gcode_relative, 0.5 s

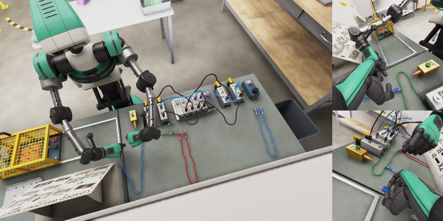R 565 25 47, -26 2 -97, 8 100 0, 2, tips 18 34 106, 18 58 108, 7 44 63, -10 43 56, -22 41 51. L 565 163 131, -31 2 -95, 8 100 0, 11, tips 17 -28 106, 17 -66 108, 6 -43 74, -10 -40 65, -21 -40 59. Base. Camera 911 311 992, -46 6 -89, 31 95 -9

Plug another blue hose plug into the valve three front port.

T1 G91 G1 X-1.4 Y-4.4 Z1.8 A0.0 B0.0 C0.0 S0.0
T2 G91 G1 X0.8 Y-2.0 Z-51.8 A0.0 B0.0 C0.0 S11.8
